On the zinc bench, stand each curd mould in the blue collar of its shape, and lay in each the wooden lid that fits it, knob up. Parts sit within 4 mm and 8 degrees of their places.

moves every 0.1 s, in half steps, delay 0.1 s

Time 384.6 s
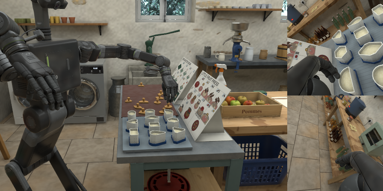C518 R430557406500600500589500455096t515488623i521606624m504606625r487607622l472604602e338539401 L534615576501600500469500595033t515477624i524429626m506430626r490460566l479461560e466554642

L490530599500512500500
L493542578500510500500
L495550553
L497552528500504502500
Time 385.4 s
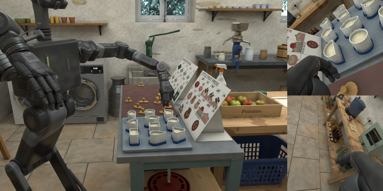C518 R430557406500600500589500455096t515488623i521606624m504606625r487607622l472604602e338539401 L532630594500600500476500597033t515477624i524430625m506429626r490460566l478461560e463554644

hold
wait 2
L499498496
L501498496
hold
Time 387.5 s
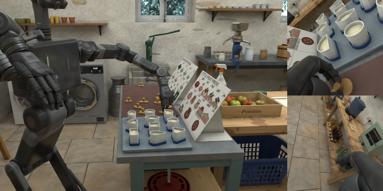C518 R430557406500600500589500455096t515488623i521606624m504606625r487607622l472604602e338539401 L532637594500600500476500597011t515466624i523440625m506440625r490460564l479461558e464557643

Lr500500497l501500497
Lt501488496i499507498r500500497
Lr500500497l500500498
Lr500500497l500500498
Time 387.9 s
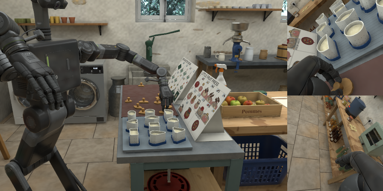C518 R430557406500600500589500455096t515488623i521606624m504606625r487607622l472604602e338539401 L532637594500600500476500597009t515465624i524441625m505441625r490460560l479461555e464557643

L500498500
L500490500r500499498l500499498
L500478500
L502462500
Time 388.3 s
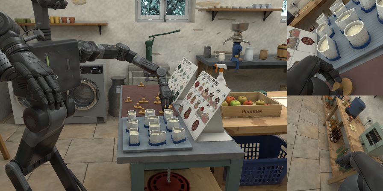C518 R430557406500600500589500455096t515488623i521606624m504606625r487607622l472604602e338539401 L532636595500600500476500597009t515465624i524441625m505441625r490460558l479460552e464557643

L500454498r500499499l500499499
L500452498
L500458500
L500474498t500488496r499499499l500499499
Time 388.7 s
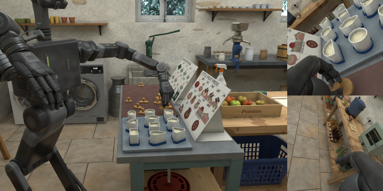C518 R430557406500600500589500455096t515488623i521606624m504606625r487607622l472604602e338539401 L532628595500600500476500597009t515465624i524441625m505441625r490459557l478459551e462554645

hold
hold
hold
L501478496
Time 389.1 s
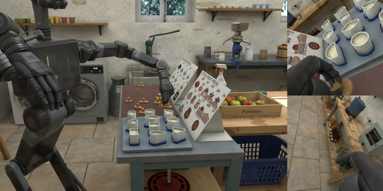C518 R430557406500600500589500455096t515488623i521606624m504606625r487607622l472604602e338539401 L532626595500600500476500597009t515465624i524441625m505441625r490458556l478458551e462553645

L499456486
L495438464
L488438437
L483448409500502500500
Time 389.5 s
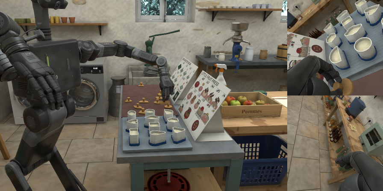C518 R430557406500600500589500455096t515488623i521606624m504606625r487607622l472604602e338539401 L532617590500600500476500597009t515465624i524441625m505441625r490458556l478458551e461551645

L481466393e525510483
L481482383e535514475
L483492383e541518467
L480498381498502500500
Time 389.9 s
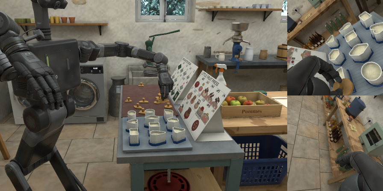C518 R430557406500600500589500455096t515488623i521606624m504606625r487607622l472604602e338539401 L528611568500600500477500597009t515465624i524441625m505441625r490458556l478458551e468554641

L481498383
L479498384498502500500
L479498384
L479498384
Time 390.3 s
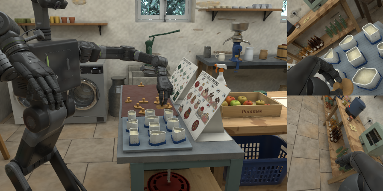C518 R430557406500600500589500455096t515488623i521606624m504606625r487607622l472604602e338539401 L524611544500600499478501598009t515465624i524441625m505441625r490458556l478458551e478560630

L481498383e552516427
L481500383498502500500
L481500385i498507497m501505498r500499499
L481506391
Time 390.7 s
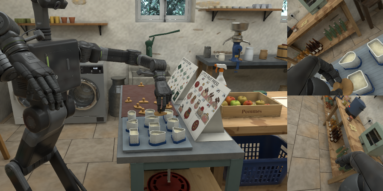C518 R430557406500600500589500455096t515488623i521606624m504606625r487607622l472604602e338539401 L520611520499600499479501598009t515465624i524441625m505441625r490458556l478458551e488564614

L481510402500500500500
L483518418
L488524435
L493532465
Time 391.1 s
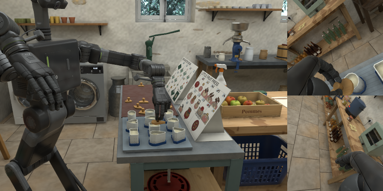C518 R431557405500600500589500455096t515488623i521606624m504606625r487607622l472604602e338539401 L516615499499600499479501598009t514465624i524441625m507441625r490457555l478458550e493568599

L497532486
L498520500
hold
hold
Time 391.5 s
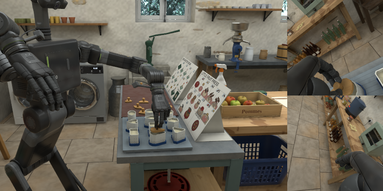C518 R431557406500600500589500455096t515488623i521606624m504606625r487607622l472604602e338539401 L516619497499600499479501598009t514465624i524441625m507441625r490457555l478458550e493570597

hold
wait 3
L499498504
hold
hold
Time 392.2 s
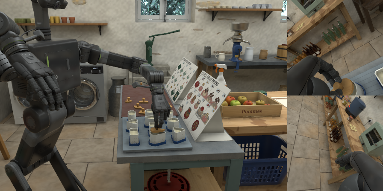C518 R430557406500600500589500455096t515488623i521606624m504606625r487607622l472604602e338539401 L516619498499600499479501598009t514465624i524441625m507441625r490457555l478458550e492570597

hold
L499498504t502488496
L500498506500498498500
L500500506499496496500
L498504507
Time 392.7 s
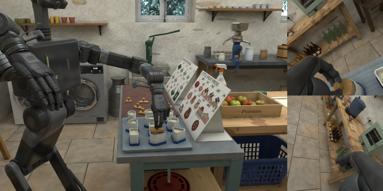C518 R431557406500600500589500455096t515488623i521606624m504606625r487607622l472604602e338539401 L516619498500600498478502597009t515465624i524441625m507441625r490457555l478458550e492570598

L499510504
L501514504
L500516502
L499514502
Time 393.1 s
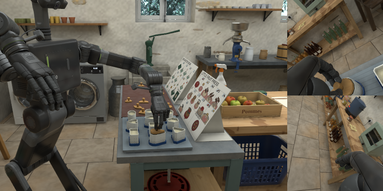C518 R430557406500600500589500455096t515488623i521606624m504606625r487607622l472604602e338539401 L516622498500600498477502597009t515465624i524441625m507441625r490457555l478458550e492572598

L499512502
L499510502
hold
hold
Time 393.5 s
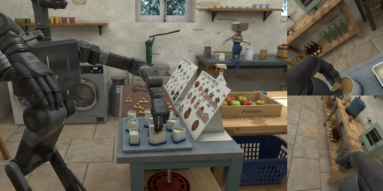C518 R430557406500600500589500455096t515488623i521606624m504606625r487607622l472604602e338539401 L516624498500600498477502597009t515465624i524441625m507441625r490457555l478458550e491573598

hold
Lt502491497i499505498m500504498
Lt501497499i500502499m500501499
Lt500501500i500499500m500499500
Lt500501500i500499500m500499500
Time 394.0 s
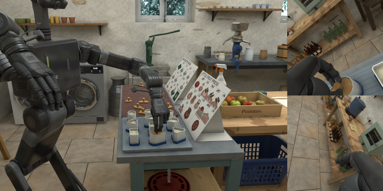C518 R430557406500600500589500455096t515488623i521606624m504606625r487607622l472604602e338539401 L516624498500600498477502597011t515466624i524440625m507440625r490457555l478458550e491573598

Lt500502500i500498500m500498500
Lt500502500i500498500m500497500
Lt500502500i500498500
Lm500498500r500501501l500501501
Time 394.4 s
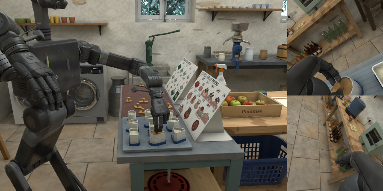C518 R430557406500600500589500455096t515488623i521606624m504606625r487607622l472604602e338539401 L516624498500600498477502597017t515469624i524438625m507437625r490457556l478458551e491573598

L500496502t500503500i500497500m500497500r500501502l501503503
L500478502t500504500i500496500m500497500r500500505l500501504
L498458509r500501504l501501503e504478509
L493450539500504500500r500502507l501500506e497468538
L488458575500508500500t500503500i500497500m500497500r500501505l501501504
